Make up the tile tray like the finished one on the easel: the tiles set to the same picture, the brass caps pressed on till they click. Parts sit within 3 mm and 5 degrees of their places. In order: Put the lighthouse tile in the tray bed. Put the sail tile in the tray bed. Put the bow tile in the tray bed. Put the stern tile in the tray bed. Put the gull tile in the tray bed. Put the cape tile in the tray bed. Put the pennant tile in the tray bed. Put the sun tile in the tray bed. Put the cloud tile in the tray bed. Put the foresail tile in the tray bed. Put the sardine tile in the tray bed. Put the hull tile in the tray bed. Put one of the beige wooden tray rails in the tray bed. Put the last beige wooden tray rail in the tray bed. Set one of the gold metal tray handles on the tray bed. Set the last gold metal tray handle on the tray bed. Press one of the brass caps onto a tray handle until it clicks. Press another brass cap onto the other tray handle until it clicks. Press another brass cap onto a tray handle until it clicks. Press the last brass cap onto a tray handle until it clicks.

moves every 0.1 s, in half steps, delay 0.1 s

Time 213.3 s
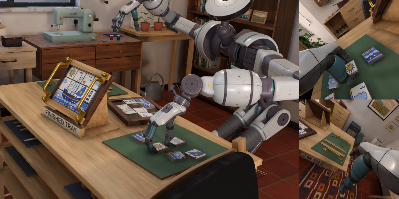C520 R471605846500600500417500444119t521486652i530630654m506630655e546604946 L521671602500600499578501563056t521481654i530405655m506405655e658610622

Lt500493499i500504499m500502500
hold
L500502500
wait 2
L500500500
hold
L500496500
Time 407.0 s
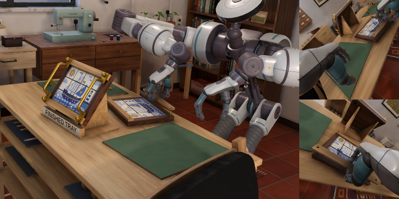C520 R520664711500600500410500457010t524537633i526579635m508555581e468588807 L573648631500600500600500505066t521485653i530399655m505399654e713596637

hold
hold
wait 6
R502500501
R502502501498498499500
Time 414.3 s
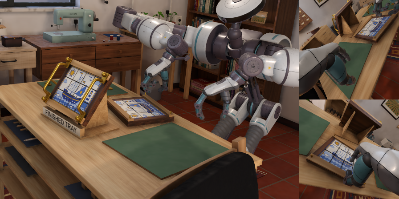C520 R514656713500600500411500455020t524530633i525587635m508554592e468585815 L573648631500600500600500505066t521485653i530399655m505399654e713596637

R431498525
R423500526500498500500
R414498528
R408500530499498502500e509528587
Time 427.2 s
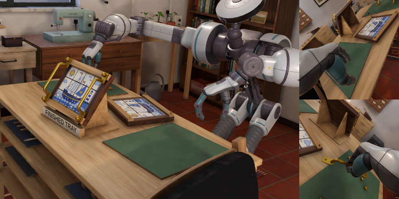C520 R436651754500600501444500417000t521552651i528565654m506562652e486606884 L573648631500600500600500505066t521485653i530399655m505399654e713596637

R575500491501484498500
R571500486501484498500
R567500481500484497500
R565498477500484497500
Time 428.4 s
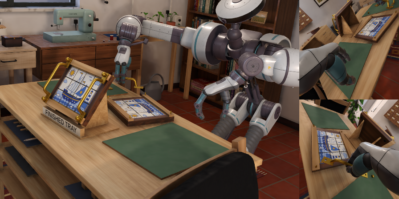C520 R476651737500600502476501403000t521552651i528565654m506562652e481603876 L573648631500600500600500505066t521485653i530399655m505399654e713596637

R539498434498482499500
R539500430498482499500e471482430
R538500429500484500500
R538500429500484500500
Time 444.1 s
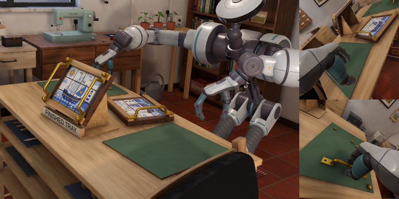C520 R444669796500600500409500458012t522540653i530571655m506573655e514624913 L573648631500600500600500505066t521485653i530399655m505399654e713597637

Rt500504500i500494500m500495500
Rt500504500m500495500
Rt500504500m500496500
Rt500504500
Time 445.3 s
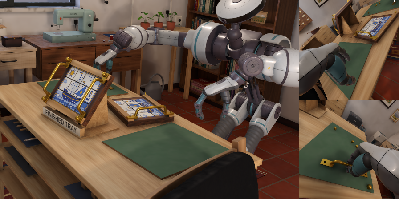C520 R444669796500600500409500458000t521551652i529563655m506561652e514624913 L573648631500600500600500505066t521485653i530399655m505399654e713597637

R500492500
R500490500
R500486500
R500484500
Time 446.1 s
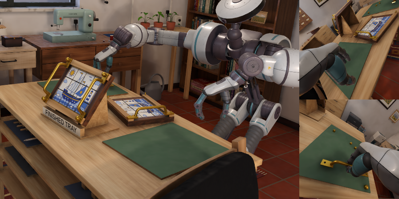C520 R444664796500600500409500458000t521551652i529563655m506561652e514624912 L573648631500600500600500505066t521485653i530399655m505399654e713597637

R501492498
R501494498
hold
hold
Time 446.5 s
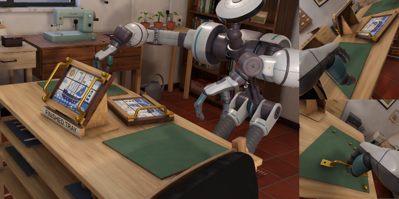C520 R444663796500600500409500458000t521551652i529563655m506561652e514624912 L573648631500600500600500505066t521485653i530399655m505399654e713597637

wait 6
R500496500
R500490500
R500484500
R499482502
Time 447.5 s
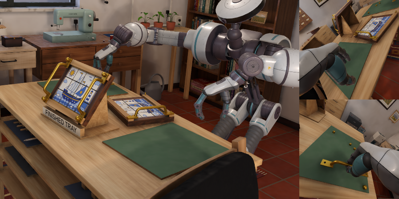C520 R444661796500600500409500458000t521551652i529563655m506561652e514624912 L573648631500600500600500505066t521485653i530399655m505399654e713597637

R500476500
R501470498
R501468496500498500500
R502472494500496500500
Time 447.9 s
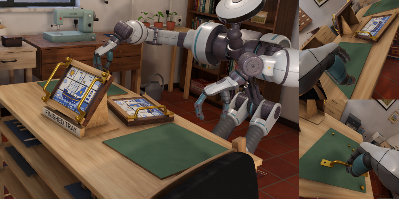C520 R444656796500600500410500457000t521551652i529563655m506561652e513624911 L573648631500600500600500505066t521485653i530399655m505399654e713597637

R506478487500494500500e490488493
R510482482500492500500
R514488476500490500500
R518492471500486500500
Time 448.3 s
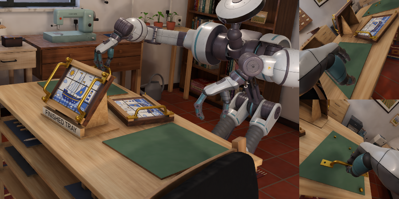C520 R446652792500600500412500452000t521551652i529563655m506561652e511622910 L573648631500600500600500505066t521485653i530399655m505399654e713597637

R521498466500480500500
R524498463498476499500
R527500458498474499500
R527500455498472499500
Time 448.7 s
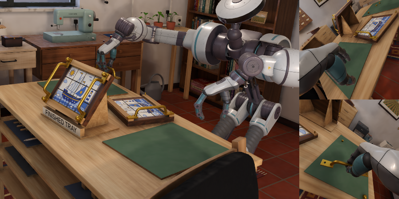C520 R450652785500600500420500440000t521551652i529563655m506561652e508621908 L573648631500600500600500505066t521485653i530399655m505399654e713597637

R524498456498472499500
R523496457498472499500
R523498457498474499500
R526500457500474500500
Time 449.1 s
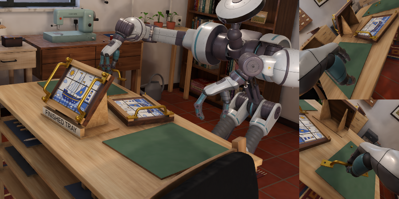C520 R456652774500600499436500423000t521551652i529563655m506561652e503618904 L573648631500600500600500505066t521485653i530399655m505399654e713597637

R525500457500472500500
R526500457498472499500
R525500457498472499500
R524500458498472499500
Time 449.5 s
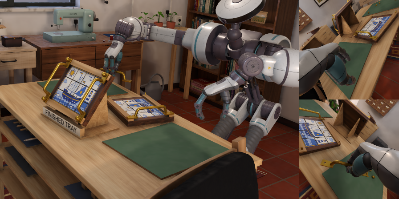C520 R462652765501600500453500412000t521551652i529563655m506561652e498615899 L573648631500600500600500505066t521485653i530399655m505399654e713597637

R526500460498474499500
R526498460498474499500
R526498460498472499500
R525498457500472497500
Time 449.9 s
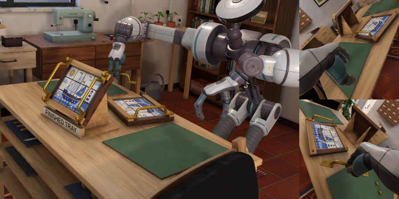C520 R467652756501600499472499404000t521551652i529563655m506561652e493611893 L573648631500600500600500505066t521485653i530399655m505399654e713597637

R525500457500474497500
R525500454498474499500
R524500456498472499500
R524498456498472499500
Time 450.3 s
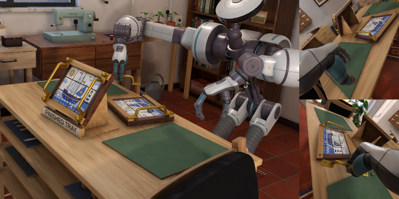C520 R472652748502600499489500401000t521551652i529563655m506561652e488607887 L573648631500600500600500505066t521485653i530399655m505399654e713597637

R526498457500474500500e471482458
R527500458500474500500
R526500460498474499500
R522496462498476499500
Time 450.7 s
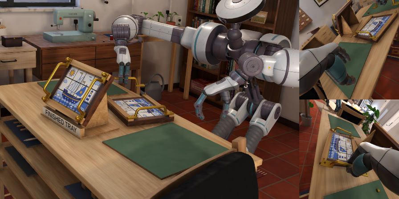C520 R478652737503600500512499401000t521551652i529563655m506561652e481602876 L573648631500600500600500505066t521485653i530399655m505399654e713597637

R520496468501482498500
R518498471501488498500
R514502476498492499500
R512506484498494499500
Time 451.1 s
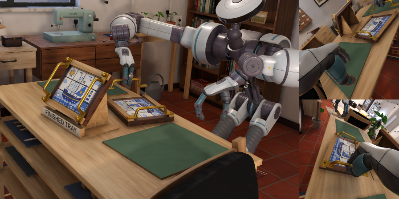C520 R482652731503600500522499403000t521551652i529563655m506561652e478599868 L573648631500600500600500505066t521485653i530399655m505399654e713597637

R507508490500496500500
R502510494
R500512497
R500512500
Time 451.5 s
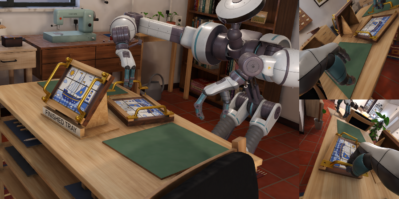C520 R483654729503600500524500403000t521551652i529563655m506561652e477598867 L573648631500600500600500505066t521485653i530399655m505399654e713597637

R500508500
R500504500
R500502500499498502500
R500500500
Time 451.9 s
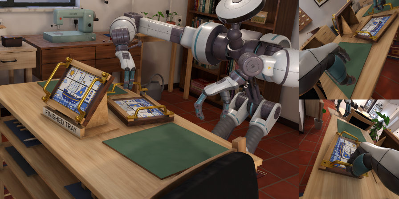C520 R483655729503600500524499403000t521551652i529563655m506561652e477599867 L573648631500600500600500505066t521485653i530399655m505399654e713597637

R500498500500500500500
hold
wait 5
R503500500
R506502499501502498500
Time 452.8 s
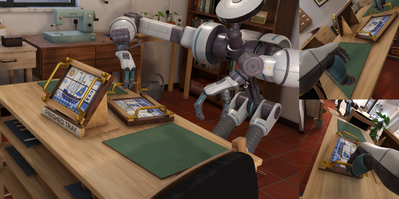C520 R483656729503600500525499403000t521551652i529563655m506561652e477599867 L573648631500600500600500505066t521485653i530399655m505399654e713597637

R504504498
R501506498
R500506500
R502506501
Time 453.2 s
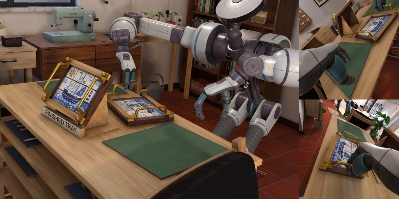C520 R484657729504600501524500403000t521551652i529563655m506561652e477599866 L573648631500600500600500505066t521485653i530399655m505399654e713597637

R503504500
R501504498
R500504500
R500504500
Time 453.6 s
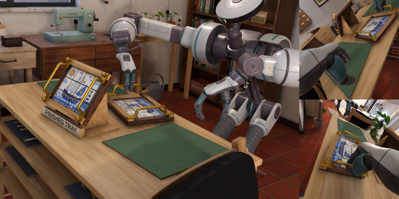C520 R484658729504600501524500403000t521551652i529563655m506561652e477599866 L573648631500600500600500505066t521485653i530399655m505399654e713597637

R500504500
R500504500
R500504500
R500504500e499510502
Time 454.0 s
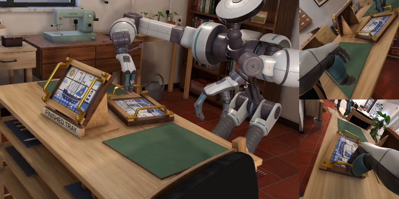C520 R484659729504600501524500403000t521551652i529563655m506561652e477599866 L573648631500600500600500505066t521485653i530399655m505399654e713597637

hold
R500502500
R500500500
hold
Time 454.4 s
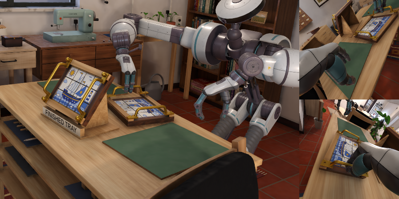C520 R484660729504600501524500403000t521551652i529564655m506561652e477600866 L573648631500600500600500505066t521485653i530399655m505399654e713597637

hold
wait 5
R499500502498500499500
hold
R499504502
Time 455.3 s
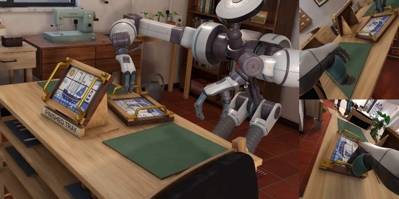C520 R484660729504600500524499403000t521551652i529563655m506561652e477601866 L573648631500600500600500505066t521485653i530399655m505399654e713597637

hold
R498506499
R498506499
R499506502
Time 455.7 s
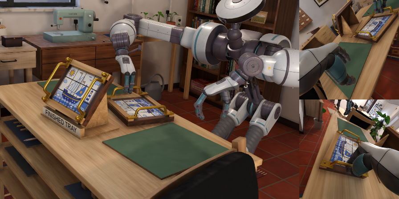C520 R483661729504600500524499403000t521551652i529563655m506561652e477601867 L573648631500600500600500505066t521485653i530399655m505399654e713597637

R499504502
R500502500
R500502500
R500502500
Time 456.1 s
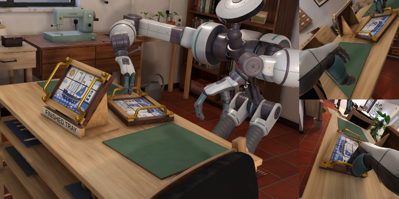C520 R483662729504600500524499403000t521551652i529563655m506561652e477601867 L573648631500600500600500505066t521485653i530399655m505399654e713597637

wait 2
R500500500t502515495i500488496m500497499
Rt501505499i500496499m500499500
Rt500499500i499500500m500501500
hold
Rt500500499i500501499
